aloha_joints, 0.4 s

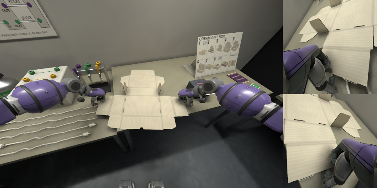R joints 71 55 -63 84 80 -50 -26, 521 -277 -7, -10 -10 -99, 70 70 -14, 3, tips 16 15 107, 19 33 78, 5 34 78, -9 31 73. L joints 82 56 -79 82 87 -44 -27, 525 270 -7, -10 10 -99, -68 72 14, 2, tips 16 -16 107, 19 -32 79, 5 -34 78, -9 -31 73. Torso joints 441. Base. Head 0 50. Camera 159 0 520, 64 0 -76, 0 -100 0
[1.426, 0.975, -1.378, 1.434, 1.521, -0.773, -0.467, 0.02, 0.016, -0.016, 0.107, 0.019, -0.032, 0.079, 0.005, -0.034, 0.078, -0.009, -0.031, 0.073, 1.240, 0.965, -1.104, 1.459, 1.393, -0.876, -0.452, 0.03, 0.016, 0.015, 0.107, 0.019, 0.033, 0.078, 0.005, 0.034, 0.078, -0.009, 0.031, 0.073, 0.441, 0.000, 0.000, 0.000, -0.001, 0.871]

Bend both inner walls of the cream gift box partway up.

[1.430, 0.945, -1.380, 1.428, 1.498, -0.776, -0.445, 0.03, 0.016, -0.016, 0.108, 0.020, -0.032, 0.079, 0.005, -0.034, 0.079, -0.009, -0.031, 0.073, 1.238, 0.955, -1.110, 1.485, 1.355, -0.873, -0.396, 0.03, 0.016, 0.016, 0.108, 0.019, 0.033, 0.078, 0.005, 0.034, 0.078, -0.009, 0.031, 0.073, 0.441, 0.000, 0.000, 0.000, 0.001, 0.870]
